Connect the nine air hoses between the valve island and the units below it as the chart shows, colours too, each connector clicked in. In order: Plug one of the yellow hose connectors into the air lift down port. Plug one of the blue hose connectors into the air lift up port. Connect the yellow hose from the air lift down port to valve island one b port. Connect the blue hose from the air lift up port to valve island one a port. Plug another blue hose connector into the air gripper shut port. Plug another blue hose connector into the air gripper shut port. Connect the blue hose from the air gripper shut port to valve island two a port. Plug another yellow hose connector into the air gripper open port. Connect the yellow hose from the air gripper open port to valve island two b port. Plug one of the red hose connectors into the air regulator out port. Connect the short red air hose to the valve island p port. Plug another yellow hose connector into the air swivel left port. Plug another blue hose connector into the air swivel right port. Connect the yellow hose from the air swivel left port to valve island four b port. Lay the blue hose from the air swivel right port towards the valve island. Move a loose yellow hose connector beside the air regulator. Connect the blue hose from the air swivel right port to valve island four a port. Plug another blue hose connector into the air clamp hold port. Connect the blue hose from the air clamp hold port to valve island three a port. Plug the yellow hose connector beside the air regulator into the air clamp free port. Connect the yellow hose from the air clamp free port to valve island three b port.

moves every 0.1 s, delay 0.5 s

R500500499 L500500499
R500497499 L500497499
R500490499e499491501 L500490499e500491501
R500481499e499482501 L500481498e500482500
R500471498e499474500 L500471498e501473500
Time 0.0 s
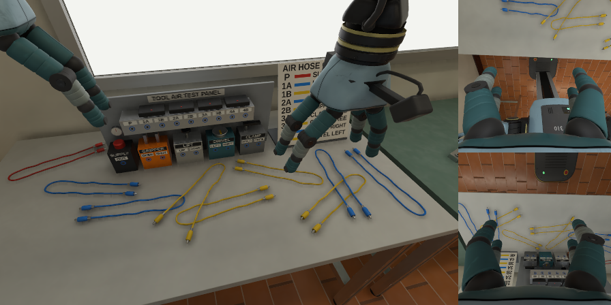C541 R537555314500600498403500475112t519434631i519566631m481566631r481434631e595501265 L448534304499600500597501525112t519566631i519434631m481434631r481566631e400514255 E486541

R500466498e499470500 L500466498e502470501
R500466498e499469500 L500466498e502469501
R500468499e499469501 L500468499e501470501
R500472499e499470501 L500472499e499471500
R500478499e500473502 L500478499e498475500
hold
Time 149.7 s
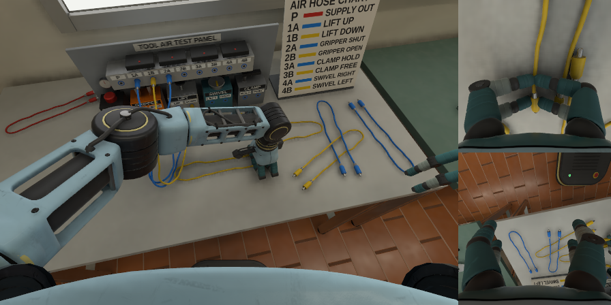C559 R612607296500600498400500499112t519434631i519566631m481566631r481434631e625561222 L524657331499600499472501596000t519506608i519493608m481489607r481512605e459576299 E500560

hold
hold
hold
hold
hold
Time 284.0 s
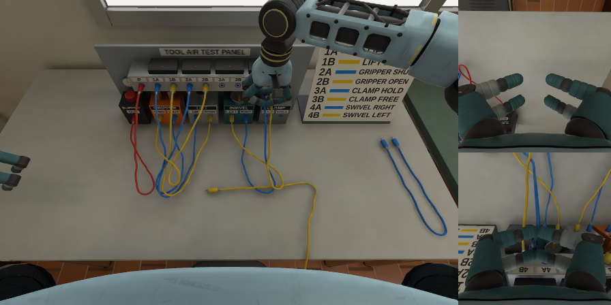C559 R525608349500600501400500497000t519497611i519510609m481507606r481496606e585547303 L388607295502600500400502500028t519522609i519478609m481478609r481522609e377539220 E500560

R519580497
R509580498
R504576498
R502563498
R500549499
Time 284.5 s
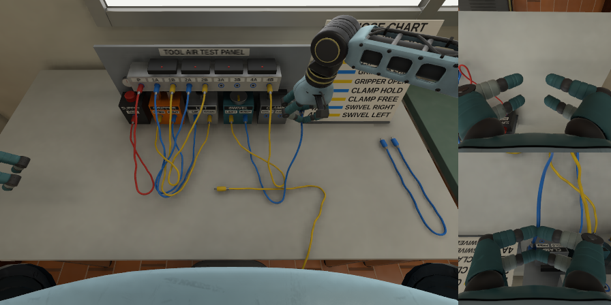C559 R549621346499600499400499499000t519497611i519510609m481507606r481496606e602550293 L387607295501600500400501500028t519522609i519478609m481478609r481522609e376539221 E500560

R500532499
R500518499
Rt500512489
R500504499500500500500r500509495
Re497500502
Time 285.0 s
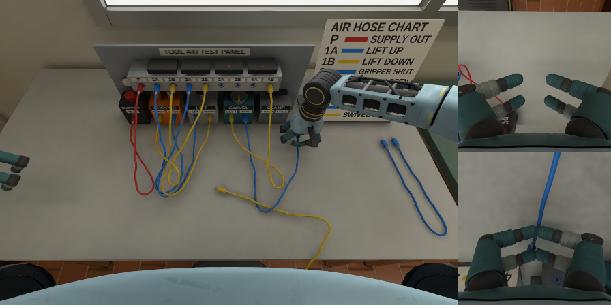C559 R553649345500600498400500499000t519497611i519510609m481507606r481496606e600562293 L387607295501600500400501500028t519522609i519478609m481478609r481522609e376539220 E500560

hold
R501503499
hold
Rr500508496
hold
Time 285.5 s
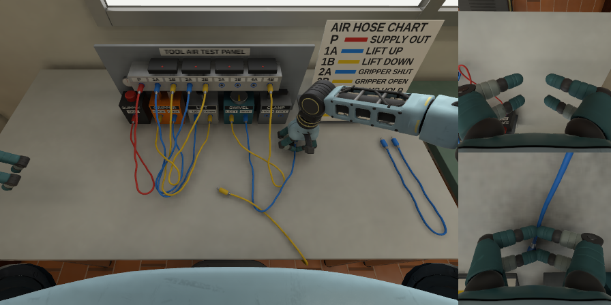C559 R553655346500600499400500499000t519497611i519510609m481507606r481497603e598566294 L388607296501600500400501500028t519522609i519478609m481478609r481522609e376540221 E500560

hold
R501502499t500507492i500489491m500493495r500504499
Rt500494497i500500497m500504500r500493503
R501500499t500484499i500510500m500513502r500483505
R501499499t500481499i500513501m500514503r500481506
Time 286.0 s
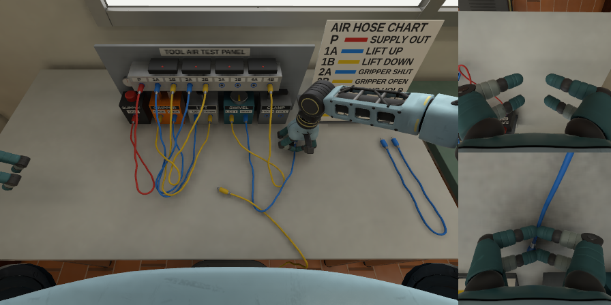C559 R553655346500600499400500499000t519497611i519510609m481507606r481497603e598565294 L388607296501600500400501500028t519522609i519478609m481478609r481522609e376540221 E500560

R501494500r500479507
R501490499t500493500r500481507
R500486500r500483507
R500482500i500501500r500490504
R500482500m500501500r500501500
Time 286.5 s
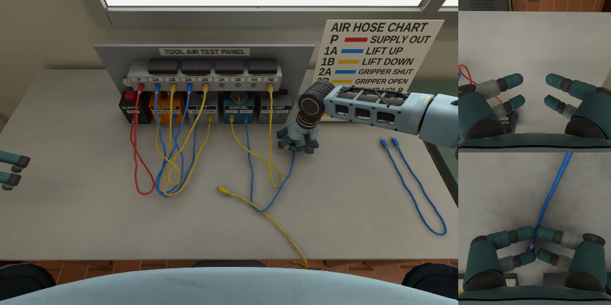C559 R553655346500600499400500499008t519488609i519513607m481513607r481492603e598565294 L388607296501600500400501500028t519522609i519478609m481478609r481522609e376540221 E500560

R500484499r500504499
R500489499
hold
Rr500502499
hold
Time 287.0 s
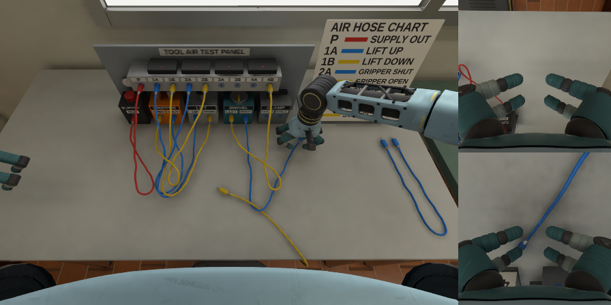C559 R553651345500600499400500499028t519478609i519522609m481521609r481473611e599564293 L387607295501600500400501500028t519522609i519478609m481478609r481522609e376540220 E500560

hold
hold
hold
hold
hold
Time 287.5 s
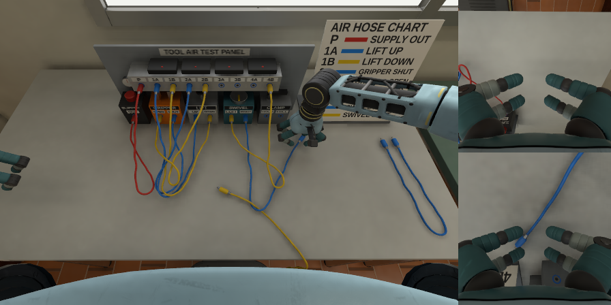C559 R553647346500600498400500499028t519478609i519522609m481522609r481477609e600562293 L387607295501600500400501500028t519522609i519478609m481478609r481522609e376540220 E500560

hold
hold
hold
hold
hold
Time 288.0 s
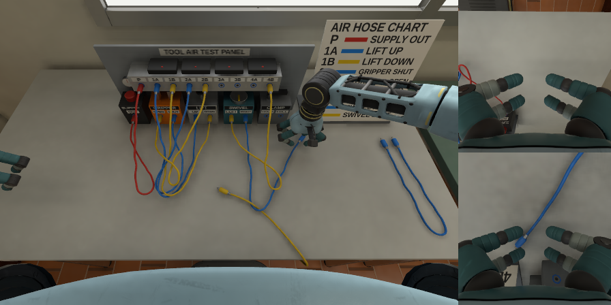C559 R553647346500600498400500499028t519478609i519522609m481522609r481478609e600562293 L387607295501600500400501500028t519522609i519478609m481478609r481522609e376540220 E500560

hold
hold
hold
hold
hold
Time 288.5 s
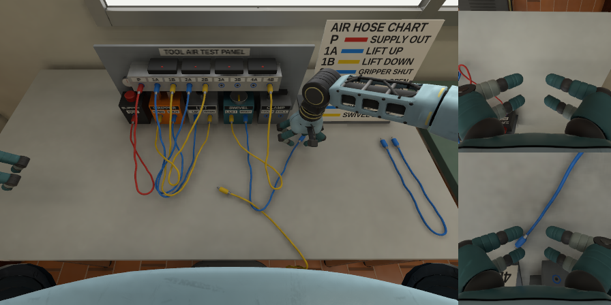C559 R553647346500600498400500499028t519478609i519522609m481522609r481478609e600562293 L387607295501600500400501500028t519522609i519478609m481478609r481522609e376540220 E500560

hold
hold
hold
hold
hold
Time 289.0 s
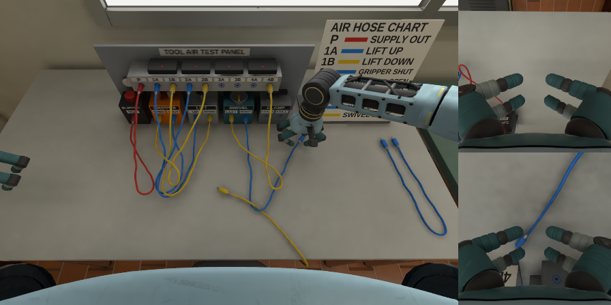C559 R553647346500600498400500499028t519478609i519522609m481522609r481478609e600562293 L387607295501600500400501500028t519522609i519478609m481478609r481522609e376539220 E500560

hold
hold
hold
hold
hold
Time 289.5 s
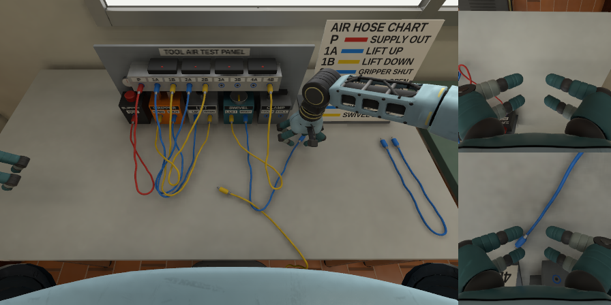C559 R553647346500600498400500499028t519478609i519522609m481522609r481478609e600562293 L387607295501600500400501500028t519522609i519478609m481478609r481522609e376539220 E500560

hold
hold
hold
hold
hold
